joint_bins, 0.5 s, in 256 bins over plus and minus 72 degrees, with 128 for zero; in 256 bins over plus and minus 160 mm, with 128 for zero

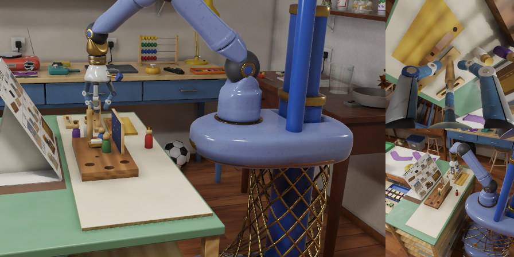R joints 2 40 -39 97 30 54 -66, 483 -239 93, 0 0 -100, 97 25 0, 37, tips 0 -27 147, 23 13 147, -23 13 147. Torso joints 507. Base. Camera 696 1396 521, -31 -90 -29, -95 31 4

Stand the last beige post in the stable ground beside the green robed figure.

128 128 128 128 128 128 128 22 128 138 127 118 123 127 136 123 127 128 128 128 128
